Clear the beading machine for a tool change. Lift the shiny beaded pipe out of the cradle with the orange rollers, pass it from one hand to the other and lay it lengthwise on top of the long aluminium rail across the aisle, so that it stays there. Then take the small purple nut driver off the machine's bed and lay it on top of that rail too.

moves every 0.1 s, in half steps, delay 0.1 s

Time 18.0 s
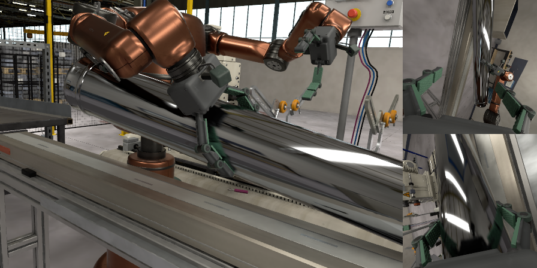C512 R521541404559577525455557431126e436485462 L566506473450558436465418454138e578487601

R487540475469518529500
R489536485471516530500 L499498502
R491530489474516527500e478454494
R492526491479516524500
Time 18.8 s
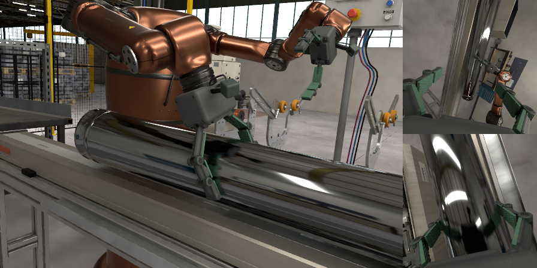C512 R519554400542591499440527424127e431478461 L567506473450558436465418454138e578487601

hold
R499488504
hold
hold
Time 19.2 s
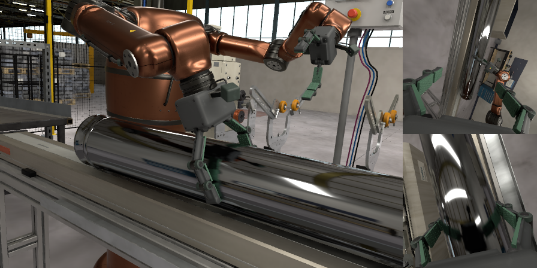C512 R519555400541591499440526424127e431478461 L566506473450558436465418454138e578487601

R497488503498502499500
R499488504498504499500
R499488504498508499500
R500488503500510497500
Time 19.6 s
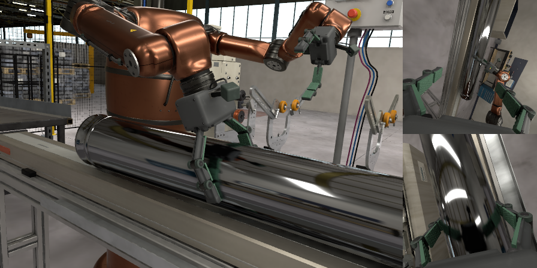C512 R519555400542591498440526424127e430478461 L566506473450558436465418454138e578487601

R500488503498508496500
R500490503497506497500 L500498503
R500492503
R499496504
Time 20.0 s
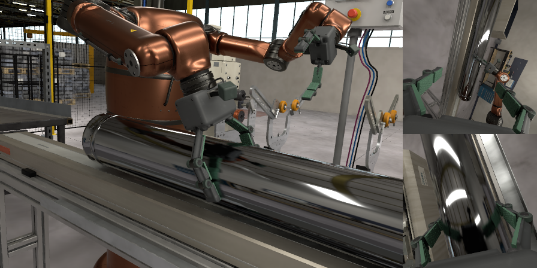C512 R520555400543590495437526427127e428477461 L566506473450558436465418454138e578487601

R497500503
R497502503
R499502502
R499500502
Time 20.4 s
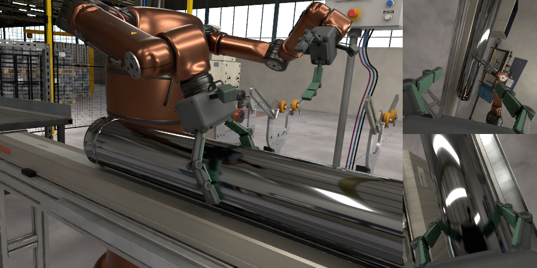C512 R520556400543590495436526427127e428478461 L566506473450558436465418454138e578487601

R499504502
R497508503
R497512503
R497516503
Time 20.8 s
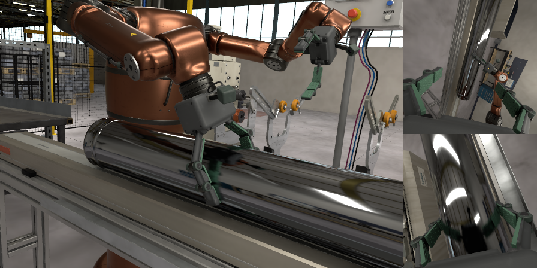C512 R520556400543590494436526427127e428478461 L566505474450558436465418454138e578487601

R497520503
R497524503
R500500500502500501500
R499500502
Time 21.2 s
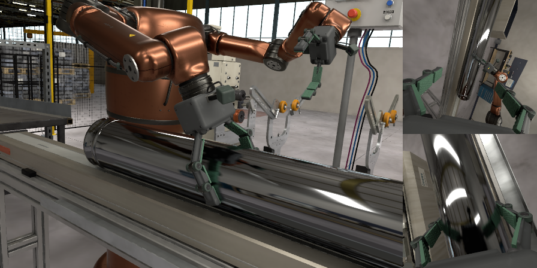C512 R520556400544590494437526427127e428479461 L566505474450558436465418454138e578487601

hold
hold
hold
hold
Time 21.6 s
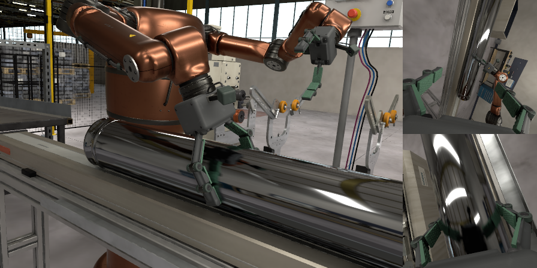C512 R520556400544590495437527427127e428479461 L566505473450558436465418454138e578487601

R497498503502502501515
hold
hold
hold
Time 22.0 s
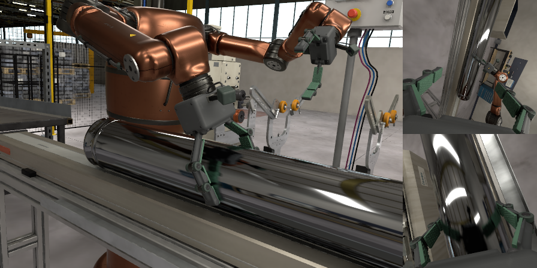C512 R520556400543590495437527427132e428478461 L566505473450558436465418454138e578487601

R498494499 L498504499499500502485
R497480497 L492518491496500502500
R494458492 L484538478492498501470
R491438489 L473562464486498501500
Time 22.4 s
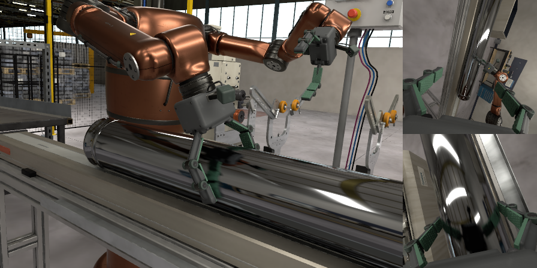C512 R519556400543590495436527428138e428478461 L566506473449557435465418455134e577488601

R487420484 L465582451480498501466
R486404483 L459598441475498505500
R486392480 L457606436473496503469
R484394481 L456610435472496505500
